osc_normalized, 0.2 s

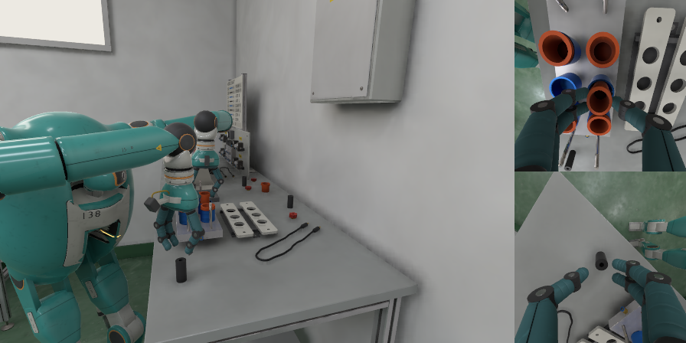R 490 -72 94, -4 0 -100, -100 4 4, 33, tips 0 -25 145, 12 25 147, -12 25 147. L 358 208 117, -2 -2 -100, 74 68 -3, 29, tips 0 23 145, 12 -23 146, -12 -22 146. Base. Camera 873 -506 390, -41 89 -22, 91 42 2

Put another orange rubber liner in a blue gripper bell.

[0.000, 0.000, 0.000, 0.000, 0.000, 0.000, 0.48, 0.000, 0.000, 0.000, 0.000, 0.000, 0.000, 0.000, 0.000, 0.000, -0.001, 0.003, -0.075, 0.000, 0.000, 0.000, 0.78, 0.000, 0.027, 0.011, 0.000, -0.022, 0.008, 0.000, -0.018, 0.005, 0.000, 0.000, 0.000]
